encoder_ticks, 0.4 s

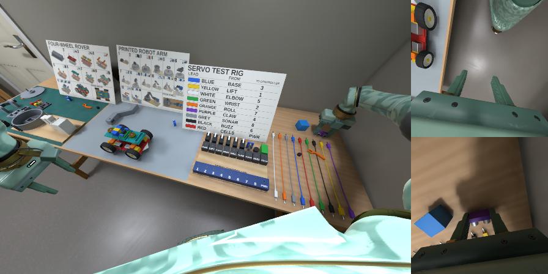R joints 81 66 -110 38 -88 77 -14, 418 -677 19, 0 0 -100, -63 -78 0, 43. L joints 120 75 -123 121 -118 93 -97, 381 359 144, 0 0 -100, -91 41 0, 55. Torso joints 356. Base. Camera 133 -18 536, 60 -15 -78, -24 -97 0
2972,2795,801,2484,1046,2921,1886,43,3408,2898,644,3427,704,3107,945,55,356,0,0,2048

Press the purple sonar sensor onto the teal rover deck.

3015,2823,791,2529,1011,2942,1901,34,3408,2900,643,3429,704,3107,945,55,356,0,0,2048
